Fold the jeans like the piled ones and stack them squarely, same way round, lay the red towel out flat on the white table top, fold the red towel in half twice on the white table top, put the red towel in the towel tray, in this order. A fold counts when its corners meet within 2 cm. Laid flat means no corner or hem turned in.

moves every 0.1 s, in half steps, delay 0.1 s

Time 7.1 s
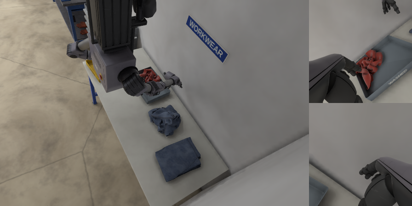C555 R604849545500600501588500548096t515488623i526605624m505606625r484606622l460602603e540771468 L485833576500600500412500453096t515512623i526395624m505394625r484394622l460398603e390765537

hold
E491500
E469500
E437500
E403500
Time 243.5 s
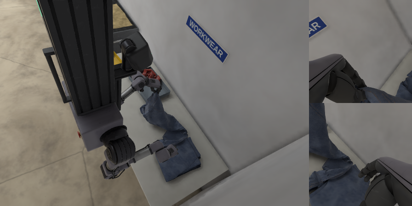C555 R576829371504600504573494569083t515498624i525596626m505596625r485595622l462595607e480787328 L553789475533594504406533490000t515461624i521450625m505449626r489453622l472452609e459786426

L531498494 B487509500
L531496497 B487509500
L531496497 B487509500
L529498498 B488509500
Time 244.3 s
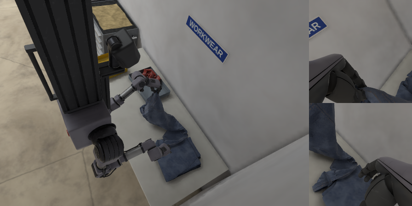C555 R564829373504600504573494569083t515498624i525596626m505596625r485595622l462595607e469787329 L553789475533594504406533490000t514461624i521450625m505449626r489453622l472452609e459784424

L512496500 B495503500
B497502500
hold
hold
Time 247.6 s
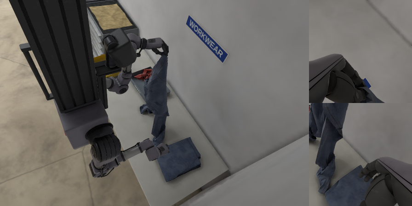C555 R561829373504600504572494569083t515498624i525596626m505596625r485595622l462595607e466787329 L550694477574567503433574499000t514461624i521450625m505449626r489453622l472452609e485757458

L495418502500502488500
L496416503500502488500
L495418502500500488500
L495418502501500489500
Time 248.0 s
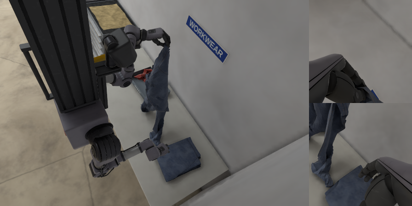C555 R561829373504600504572494569083t515498624i525596626m505596625r485595622l462595607e466787329 L549677478579562502438579499000t514461624i521450625m505449626r489453622l472452609e490746464

L495418502501500489500
L496418500501502489500
L497420501500502488500
L496422503500500488500
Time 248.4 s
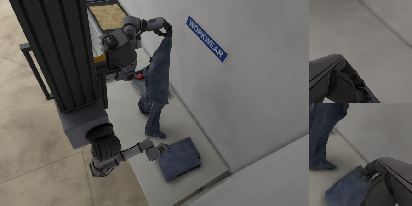C555 R561829373504600504572494569083t515498624i525596626m505596625r485595622l462595607e466787329 L548660478583556502444583500000t514461624i521450625m505449626r489453622l472452609e494734468

L494422503501500489500
L492420502501500489500
L495424502500500488500
L498450499
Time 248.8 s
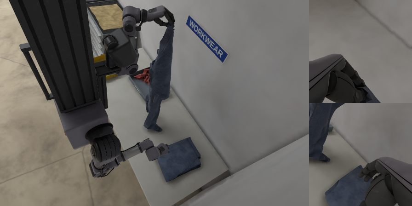C555 R561829373504600504572494569083t515498624i525596626m505596625r485595622l462595607e466787329 L548644478587550502450587501000t514461624i521451625m505449627r489453622l472452609e497722471

hold
hold
hold
E500499
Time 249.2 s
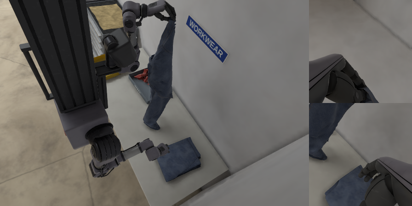C555 R561829373504600504572494569083t515498624i525596626m505596625r485595622l462595607e466787329 L548638478588548502452588500000t514461624i521451625m505449627r489453622l472452609e498717471

E500484
E500457
E500431
E500422
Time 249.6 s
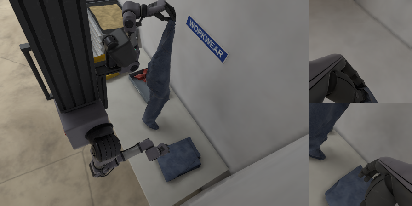C555 R561829373504600504572494569083t515498624i525596626m505596625r485595622l462595607e466787329 L548638478588547502453588500000t514461624i521451625m505449627r489453622l472452609e498717471

E500438
hold
hold
hold
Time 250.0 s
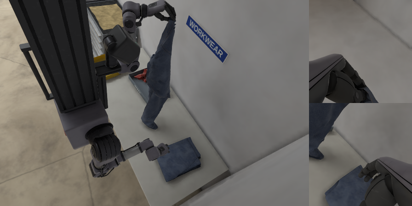C555 R561829373504600504572494569083t515498624i525596626m505596625r485595622l462595607e466787329 L548638478588547502453588500000t514461624i521451625m505449627r489453622l472452609e498717471

hold
hold
hold
hold
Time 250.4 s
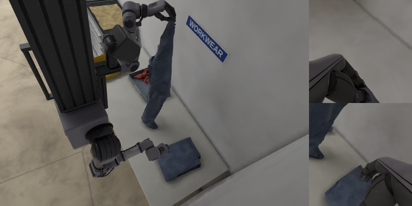C555 R561829373504600504572494569083t515498624i525596626m505596625r485595622l462595607e466787329 L548638478588547502453588500000t514461624i521451625m505449627r489453622l472452609e498717471

hold
hold
hold
hold
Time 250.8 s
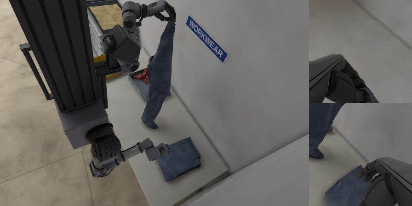C555 R561829373504600504572494569083t515498624i525596626m505596625r485595622l462595607e466787329 L548638478588547502453588500000t514461624i521451625m505449627r489453622l472452609e498717471

hold
hold
hold
hold
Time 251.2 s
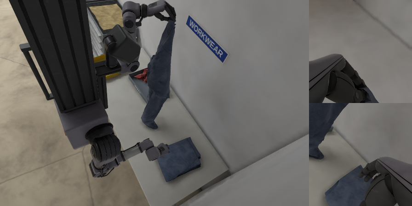C555 R561829373504600504572494569083t515498624i525596626m505596625r485595622l462595607e466787329 L548638478588547502453588500000t514461624i521451625m505449627r489453622l472452609e498717471

hold
hold
hold
hold
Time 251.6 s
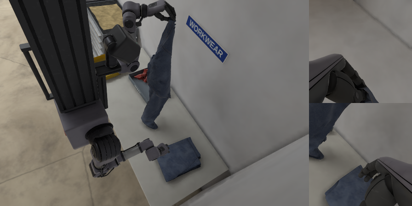C555 R561829373504600504572494569083t515498624i525596626m505596625r485595622l462595607e466787329 L548638478588547502453588500000t514461624i521451625m505449627r489453622l472452609e498717471

hold
hold
hold
hold
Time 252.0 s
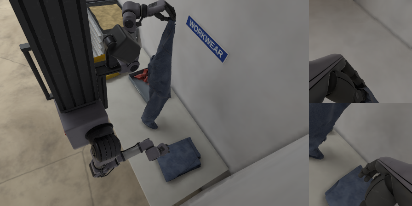C555 R561829373504600504572494569083t515498624i525596626m505596625r485595622l462595607e466787329 L548638478588547502453588500000t514461624i521451625m505449627r489453622l472452609e498717471

hold
hold
hold
hold
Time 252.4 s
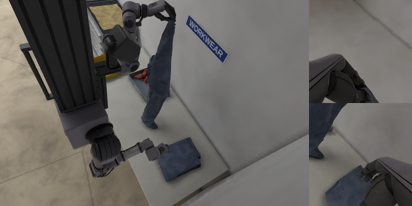C555 R561829373504600504572494569083t515498624i525596626m505596625r485595622l462595607e466787329 L548638478588547502453588500000t514461624i521451625m505449627r489453622l472452609e498717471

hold
hold
hold
hold
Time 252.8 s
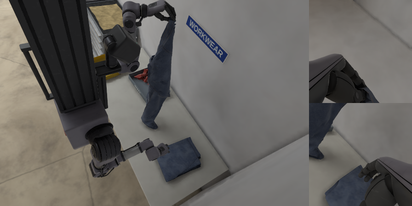C555 R561829373504600504572494569083t515498624i525596626m505596625r485595622l462595607e466787329 L548638478588547502453588500000t514461624i521451625m505449627r489453622l472452609e498717471

hold
hold
hold
hold
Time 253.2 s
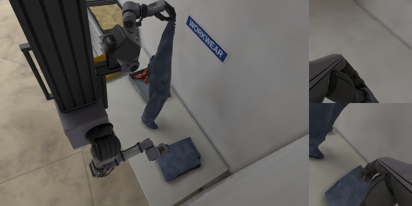C555 R561829373504600504572494569083t515498624i525596626m505596625r485595622l462595607e466787329 L548638478588547502453588500000t514461624i521451625m505449627r489453622l472452609e498717471

hold
hold
hold
hold
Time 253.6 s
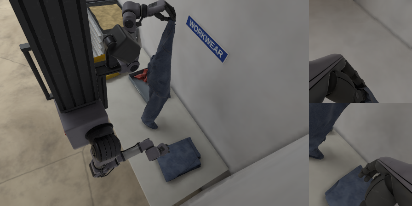C555 R561829373504600504572494569083t515498624i525596626m505596625r485595622l462595607e466787329 L548638478588547502453588500000t514461624i521451625m505449627r489453622l472452609e498717471

hold
hold
hold
hold
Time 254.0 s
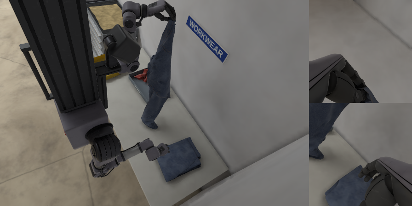C555 R561829373504600504572494569083t515498624i525596626m505596625r485595622l462595607e466787329 L548638478588547502453588500000t514461624i521451625m505449627r489453622l472452609e498717471

hold
hold
hold
hold
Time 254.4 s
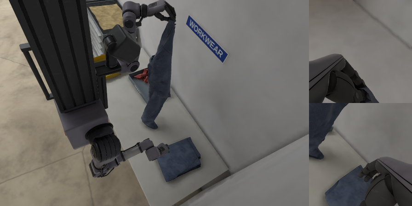C555 R561829373504600504572494569083t515498624i525596626m505596625r485595622l462595607e466787329 L548638478588547502453588500000t514461624i521451625m505449627r489453622l472452609e498717471

hold
hold
hold
hold
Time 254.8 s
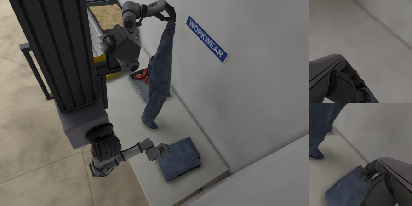C555 R561829373504600504572494569083t515498624i525596626m505596625r485595622l462595607e466787329 L548638478588547502453588500000t514461624i521451625m505449626r489453622l472452609e498717471

hold
hold
hold
hold
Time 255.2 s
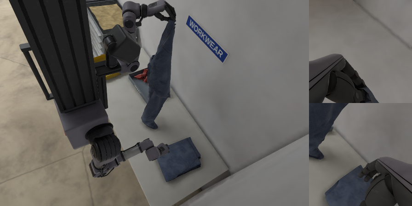C555 R561829373504600504572494569083t515498624i525596626m505596625r485595622l462595607e466787329 L548638478588547502453588500000t514461624i521451625m505449626r489453622l472452609e498717471

hold
hold
hold
hold
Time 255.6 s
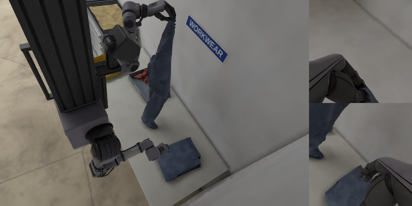C555 R561829373504600504572494569083t515498624i525596626m505596625r485595622l462595607e466787329 L548638478588547502453588500000t514461624i521451625m505449626r489453622l472452609e498717471

hold
B498500500
B493501500
B484503500
B476505500
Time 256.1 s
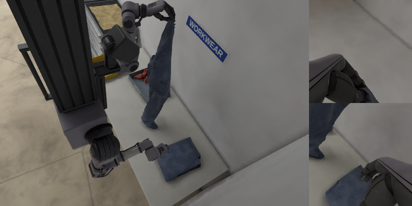C555 R560829372504600504572494569083t515498624i525596626m505596625r485595622l462595607e465787329 L546638477588547502453588500000t514461624i521451625m505449626r489453622l472452609e497717471

B468506500
B461507500
B454508500
B448509500
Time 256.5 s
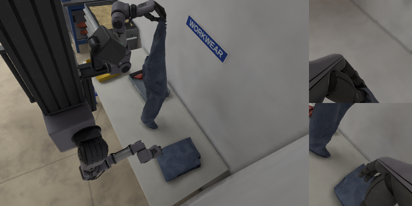C555 R546829368504600504572495569083t515498624i525596626m505596625r485595622l462595607e454787325 L532638473588547502453588500000t514461624i521451625m505449626r489453622l472452609e485717467

B443511500
B437512500
B434512500
B432512500
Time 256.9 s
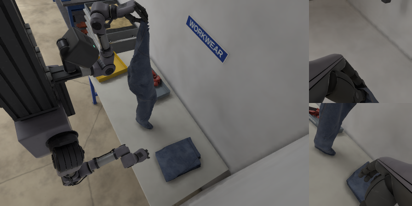C555 R519829359504600504572495569083t515498624i525596626m505596625r485595622l462595607e424787315 L505638464588547502453588500000t514461624i521451625m505449626r489453622l472452609e455717457

B429513500
B428513500
B428513500
B427513500
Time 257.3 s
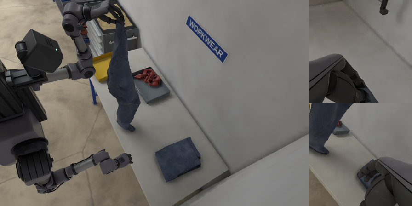C555 R494829350504600504572494569083t515498624i525596626m505596625r485595622l462595607e402787308 L480638455588547502453588500000t514461624i521451625m505449626r489453622l472452609e434717450

B428513500
B432513500
B435512500
B439511500
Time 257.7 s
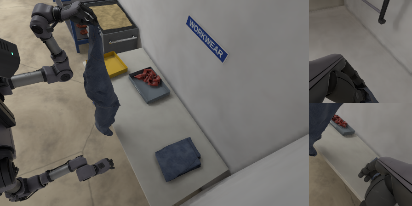C555 R465829341504600504572495569083t515498624i525596626m505596625r485595622l462595607e373787298 L451638446588547502453588500000t514461624i521451625m505449626r489453622l472452609e405717440

B443510500
B449509500
B454509500
B461507500
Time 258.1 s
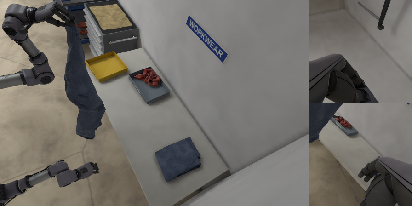C555 R440829332504600504573495569083t515498624i525596626m505596625r485595622l462595607e346787289 L427638438588547502453588500000t514461624i521451625m505449626r489453622l472452609e377717431

B468506500
L500496500 B476504500
B484503500
B493501500
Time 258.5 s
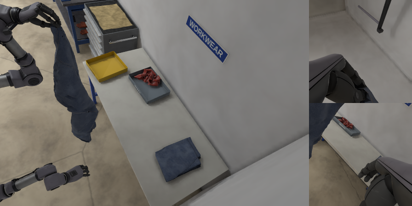C555 R430829329504600504573495569083t515498624i525596626m505596625r485595622l462595607e336787286 L416638434588547502453588500000t514461624i521451625m505449626r489453622l472452609e368717428

hold
hold
hold
hold
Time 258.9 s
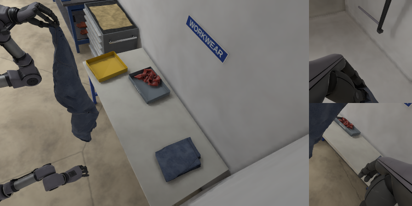C555 R430829329504600504573494569083t515498624i525596626m505596625r485595622l462595607e335787285 L416638434588547502453588500000t514461624i521451625m505449626r489453622l472452609e366717427

hold
hold
hold
hold
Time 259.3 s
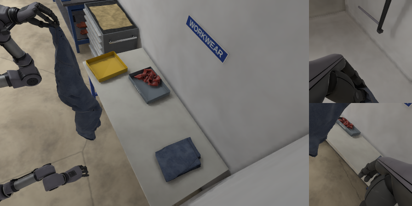C555 R430829329504600504572494569083t515498624i525596626m505596625r485595622l462595607e335787285 L416638434588547502453588500000t514461624i521451625m505449626r489453622l472452609e366717427

hold
hold
hold
hold
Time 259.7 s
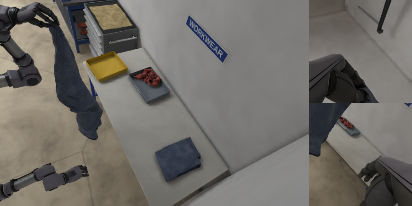C555 R430829329504600504572494569083t515498624i525596626m505596625r485595622l462595607e335787285 L416638434588547502453588500000t514461624i521451625m505449626r489453622l472452609e366717427

L500516504497494505500
L500536509493486508500
L500548512491484511500
L501546510493484512500
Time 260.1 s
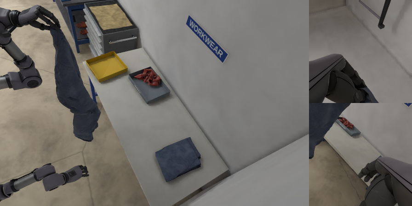C555 R430829329504600504573495569083t515498624i525596626m505596625r485595622l462595607e335787285 L416644435586551505450586494000t514461624i521451625m505449626r489453622l472452609e367719425

L500546512493484512500
L501546510491484511500
L501546510491482511500
L501544510493482512500
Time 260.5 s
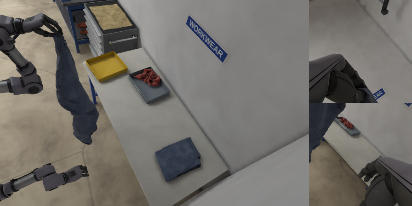C555 R430829329504600504573495569083t515498624i525596626m505596625r485595622l462595607e335787285 L416654438580558512444581483000t513461624i521451625m505449626r489453622l472452609e369725419

L501544510493484512500
L502544513493484512500
L501544510493484512500
L501542510493484512500
